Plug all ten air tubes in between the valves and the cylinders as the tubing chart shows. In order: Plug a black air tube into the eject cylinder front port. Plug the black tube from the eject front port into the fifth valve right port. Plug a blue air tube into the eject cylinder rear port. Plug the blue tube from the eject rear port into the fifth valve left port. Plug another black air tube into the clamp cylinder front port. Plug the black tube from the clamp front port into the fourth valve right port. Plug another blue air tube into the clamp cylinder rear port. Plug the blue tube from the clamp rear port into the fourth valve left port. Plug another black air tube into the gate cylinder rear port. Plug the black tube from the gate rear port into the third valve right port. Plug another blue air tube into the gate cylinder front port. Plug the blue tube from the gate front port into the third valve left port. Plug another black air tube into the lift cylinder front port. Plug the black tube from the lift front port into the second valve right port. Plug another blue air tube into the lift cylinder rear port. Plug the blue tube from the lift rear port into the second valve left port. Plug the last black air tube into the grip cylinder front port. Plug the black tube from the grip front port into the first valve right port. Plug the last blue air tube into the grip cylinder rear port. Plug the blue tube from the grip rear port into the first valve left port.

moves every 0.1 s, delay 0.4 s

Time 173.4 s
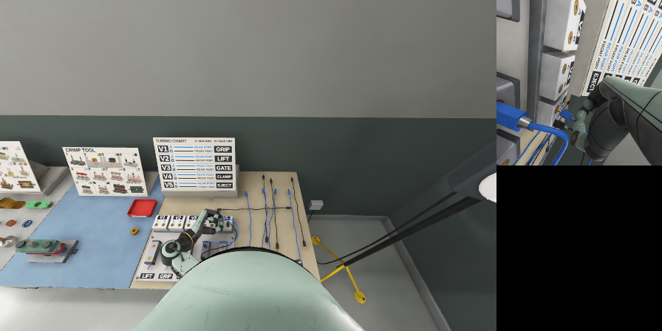C549 R471697335589541522476500597000t522546630i525561631m508554575r487552567e500666244 E500549

hold
R499502500t504524485
R499505500
R499507500
R499509500
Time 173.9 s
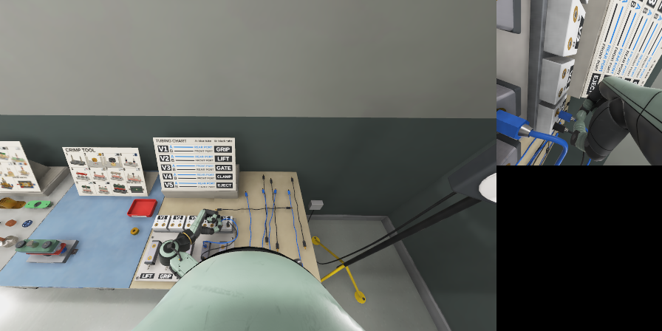C549 R470697335589541522476500597000t522546629i526561631m508554575r487552567e498666244 E500549

R500509500t504523486i505479484
R500507500t503520488i504481486m500500501r499500501
R500503500t503518490i504483488m500499502
R500501500t502515492i503485490m500499503r500499502
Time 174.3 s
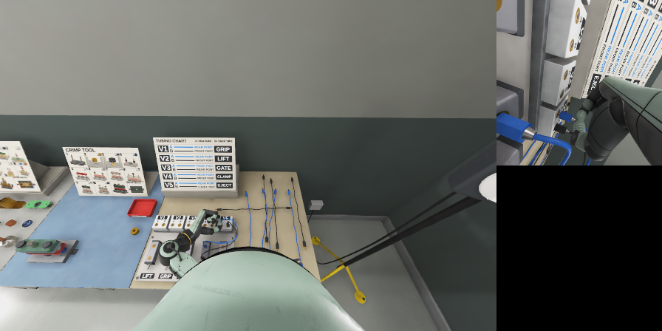C549 R469698335588541522476499597000t522546629i526561631m508554575r487552567e498666245 E500549

R500499500t502513493i503488492m500499503r500499503
R500498499i503487491m500500503
Rt502514492r500499502
Rt502515492i503486490
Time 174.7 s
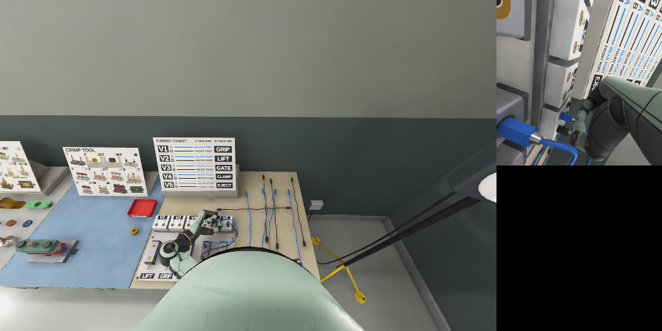C548 R469699335588541522476499597000t522546629i525561631m508554576r486552567e498666245 E500549

Ri503485490
Rt502513493i503487491m500500498r500501498
Rt502512493i502488492
Rt501507495i501494494m500500501r500500501
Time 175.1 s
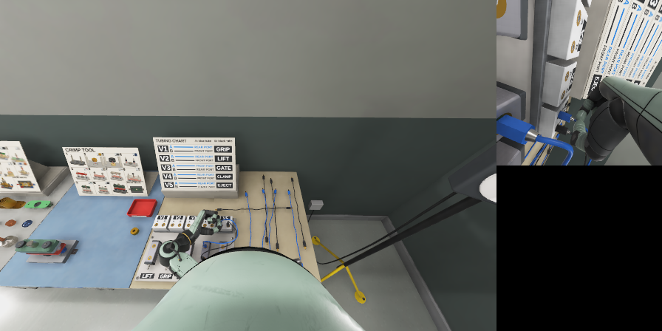C549 R469698335588541522476500597000t522546630i525562631m508553579r486551570e498666245 E500549

Rt501498498i500506498m500499507r500499506
Rt500492499i498513499m499501508
Rt500490501i498514500m500500504r500499507
Rt500491501m500500503r500499505
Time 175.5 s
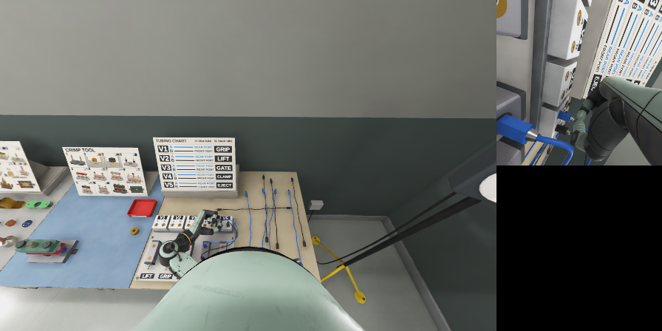C549 R469698335589541522476500597000t522546630i526562632m508553578r486551569e498666245 E500549

Rt500497500i499504500m500500503r500499504
Rm500499504
Ri500499500
hold
